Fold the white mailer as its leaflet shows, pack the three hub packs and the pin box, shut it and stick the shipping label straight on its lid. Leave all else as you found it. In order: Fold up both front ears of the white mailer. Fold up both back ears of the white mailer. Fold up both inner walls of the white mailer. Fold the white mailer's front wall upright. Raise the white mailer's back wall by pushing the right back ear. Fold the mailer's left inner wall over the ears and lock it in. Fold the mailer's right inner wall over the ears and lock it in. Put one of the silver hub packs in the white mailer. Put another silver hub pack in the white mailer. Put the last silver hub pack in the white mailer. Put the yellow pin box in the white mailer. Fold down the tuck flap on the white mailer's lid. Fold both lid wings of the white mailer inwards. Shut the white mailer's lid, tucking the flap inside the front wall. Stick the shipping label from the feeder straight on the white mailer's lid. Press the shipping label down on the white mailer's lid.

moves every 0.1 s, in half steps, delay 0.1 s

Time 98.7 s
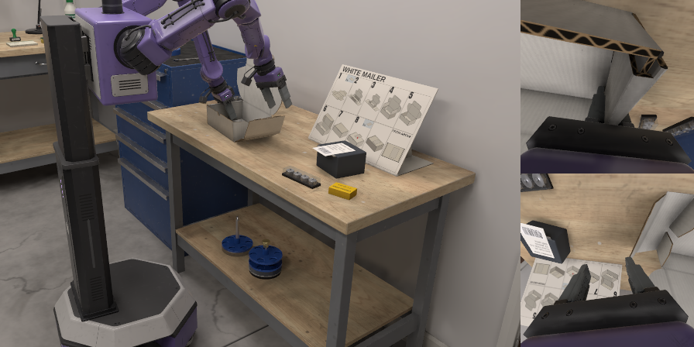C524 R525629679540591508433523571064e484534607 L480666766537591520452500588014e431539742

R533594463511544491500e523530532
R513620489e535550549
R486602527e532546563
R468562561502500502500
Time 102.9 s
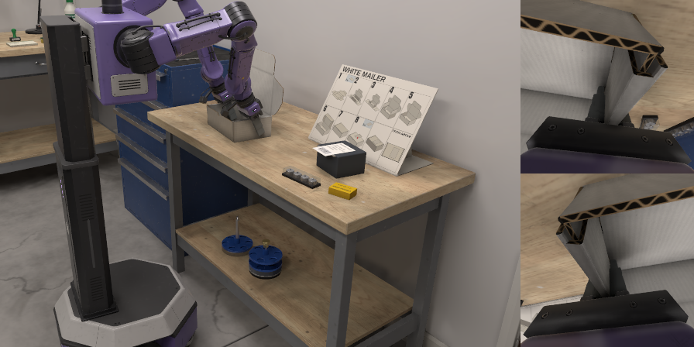C524 R507665715538591520452501588013e489555646 L480666766536591519452500588014e432539743

R502544502e503534512 L500528504
R502544502 L500530504504500500500
R502544502
hold
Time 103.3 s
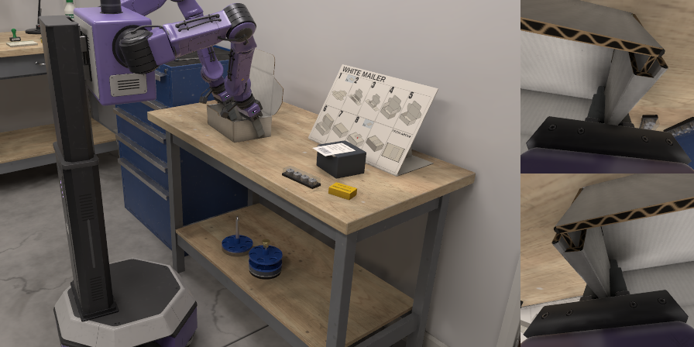C524 R507666715538591520452501588014e489557646 L480666766536591520452500588014e432539742

R502532504 L500528504
R502518504500500500500 L502514504
R502502504502500500500 L502502504500500496500
R502498504 L502498504
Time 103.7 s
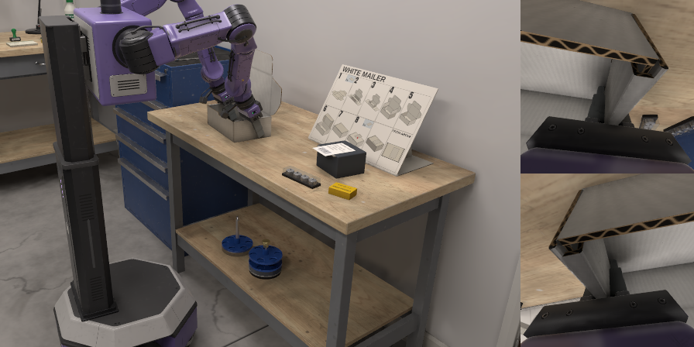C524 R507666715537591519453501588014e489557646 L480666766536591520452499588014e432539741

hold
hold
hold
hold
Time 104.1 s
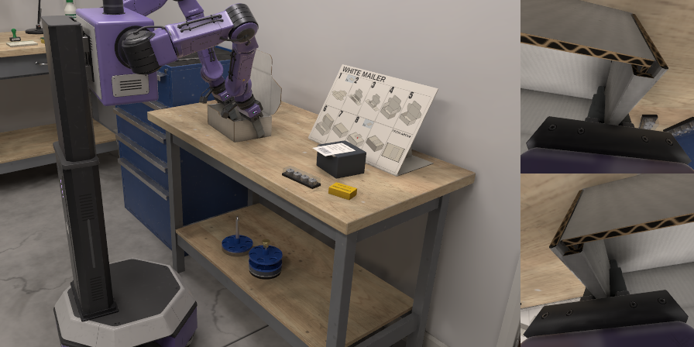C524 R508666715537591520452500588013e489556646 L480666766537591520452500588014e431538742

hold
R500500500500500500529 L500500500500502500529
hold
hold
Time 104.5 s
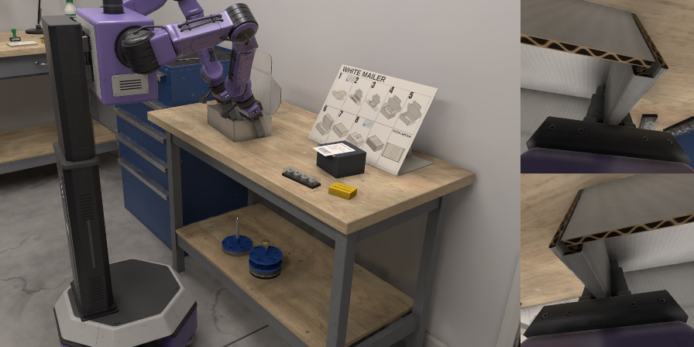C524 R508666715537590520452500588032e489556646 L480666766537591520452500588032e431538743

L500502500
R500486500 L500488500
R500458500 L500464500
R500420500e494448474 L500428500
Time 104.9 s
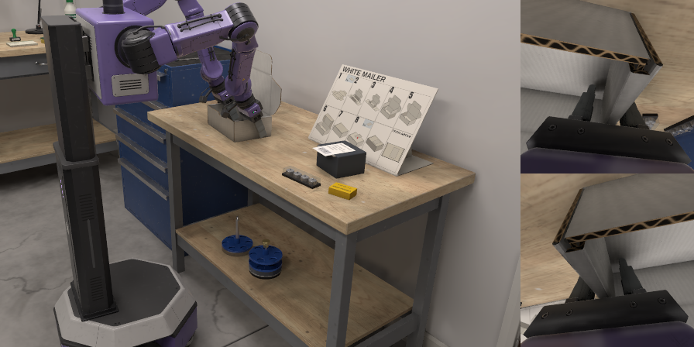C524 R508666715537590520452500588042e489556646 L480666766537591520453500588043e431538743

R500382500e488428461 L500396500
R504374478500510502500e487422443 L491380509500498502500
R517392440501526506500e489428425 L475386528498498504500
R531430397501542512500e494446410 L455418558495496509500
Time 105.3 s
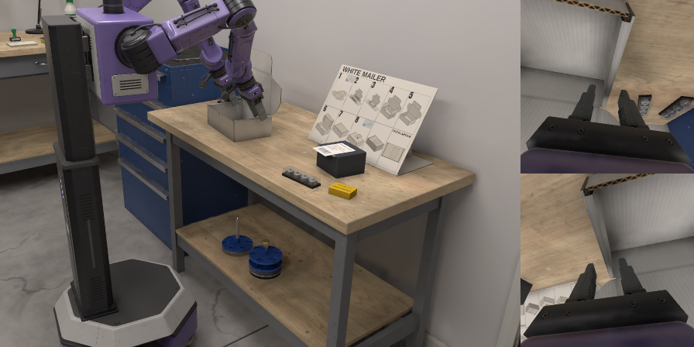C524 R508647714538591520455500589042e488545640 L480648767537591520452500588043e424527739

R542470368501554514500e499464404 L438460592491496511500
R546498351501562516500e501480401 L435498619489496515500
R548512345501566516500e499490402 L442516636490494517500
R547516341501566516500e497498400 L461522644492494517500
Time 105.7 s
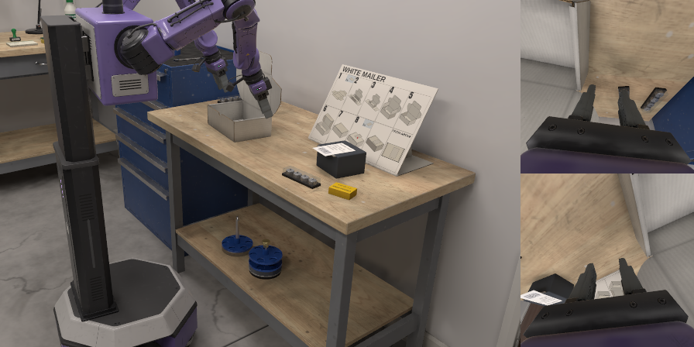C524 R515641692535593510484495599042e487537624 L470641782531594516451501587043e414519748

R547516339501566516500e493504398 L484520646492494517500e505550580
R547516337501566516500e489508399 L504518648491494515500e517566573
R547516337501566516500e483514401 L522516649493494515500e526580568
R547516339501566516500e479518404 L531516644493494515500
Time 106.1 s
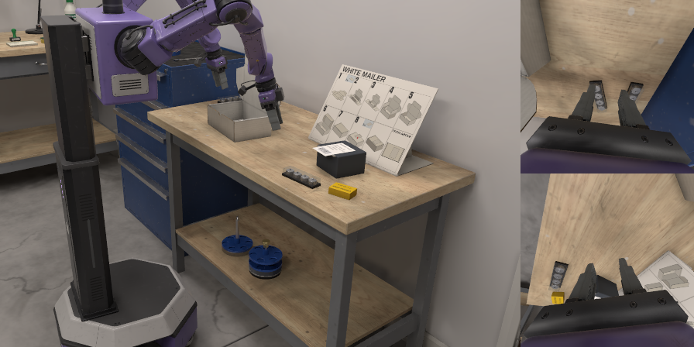C524 R522643665528596500522494597042e486537606 L468644807521597511448501585043e413527763

R547516339501566516500e478522410 L535514635493494513500
R547516341499566516500e478526420 L529510616495494511500
R544514345499562516500e479530428 L520506588497496508500
R538512366499554514500 L511504555
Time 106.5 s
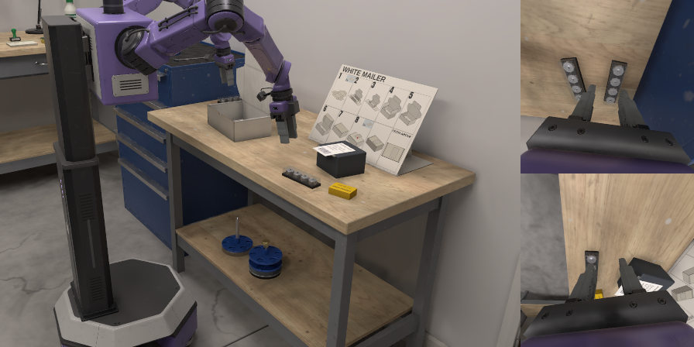C524 R530645639517598492557496582042e482541590 L473647829513599508445501583043e417543774

R529510397501542510500 L507502528
R518506434501528506500
R509504465
hold
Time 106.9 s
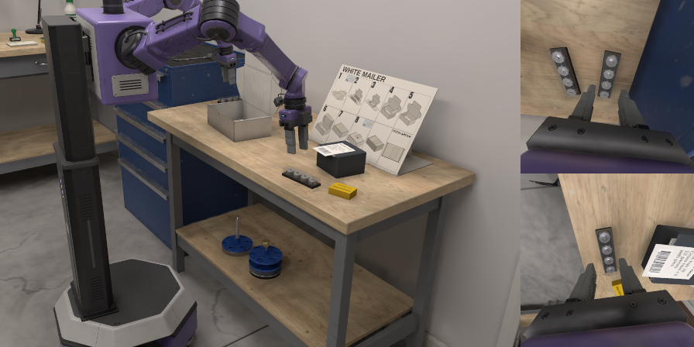C524 R535647623509599490574499567042e479544581 L474647834512599508445500583043e418550777

hold
hold
R495524509498500500516 L502524502500500500516
R492548517e522516522 L504548504
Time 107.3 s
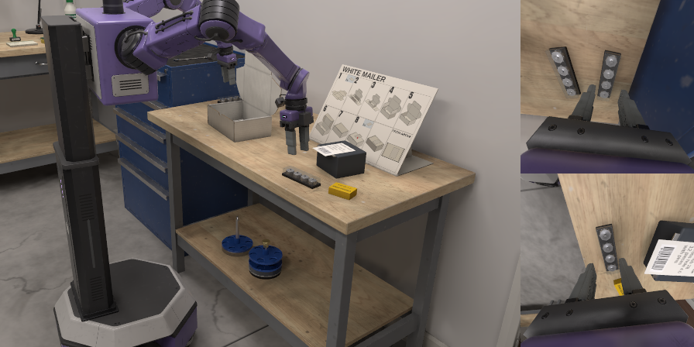C524 R535647622509599490575500566042e479544581 L474647834512599508445500583043e418550777

R492568519 L507570505500498500500
R495572514 L509574507
R499570506 L509570505
R502564498 L506562503
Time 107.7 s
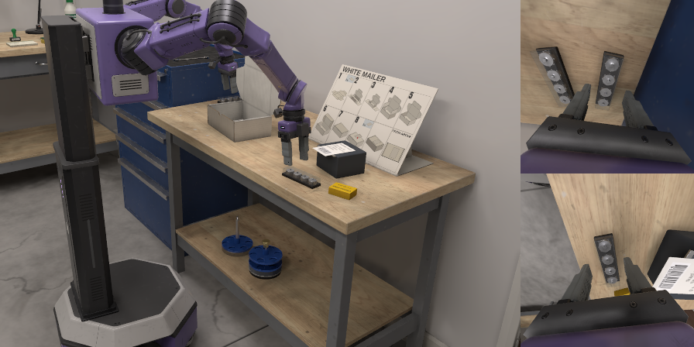C524 R534658624509599489575501566058e483547586 L475658835511599508444500583059e420558778

R504554496e517530512 L506552501
R504544496 L504544502
R502530498 L504528502
L502514502
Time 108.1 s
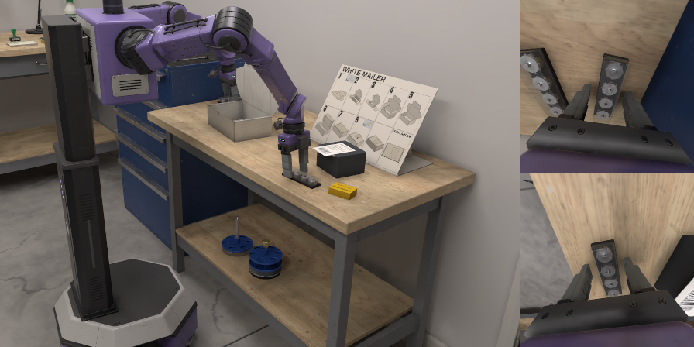C524 R535667624509599489575501566058e487552589 L476667836511599508444500583059e421567779

hold
hold
hold
L500500500500500500460
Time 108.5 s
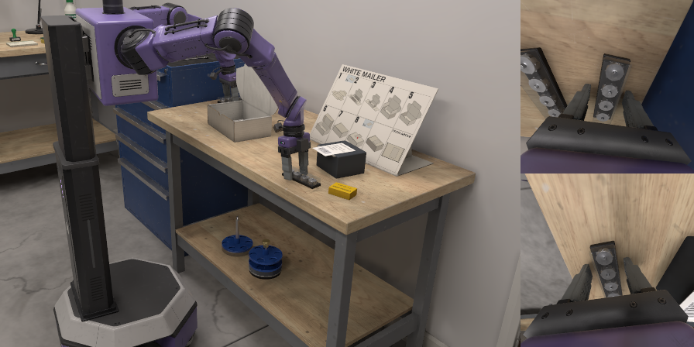C524 R535668624509599489575500566058e488553589 L476668836512599508444500583059e421569779

L500500500500500500460
L500500500500500500460
L498500500500500500490
L498500500500500500490
L498500500500500500490e489498511
Le482500520
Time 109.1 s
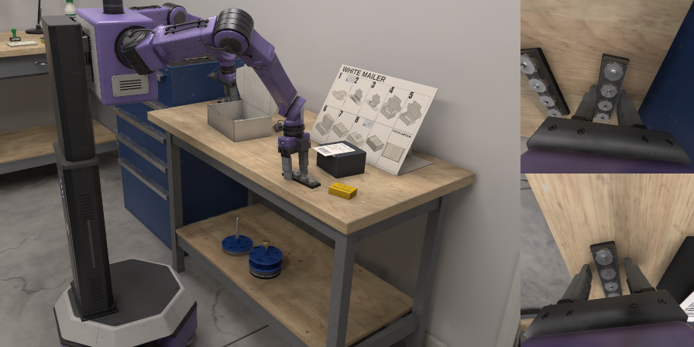C524 R535668624509599489575500566058e487553589 L476668836512599508444500583037e421569779

L500500500e476504526
Le474506526
L500486500
L500454500
